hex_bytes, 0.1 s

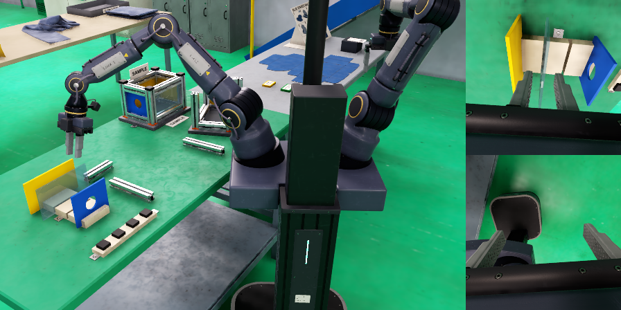R 531 537 1594, 0 100 0, 100 0 -4, 110. L -510 716 1305, -14 96 -23, 85 0 -53, 30. Base. Camera 888, 0 49 87, 100 0 0

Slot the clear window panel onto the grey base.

7FC7FC7FE80080080000070480D870800800800BAE800800800
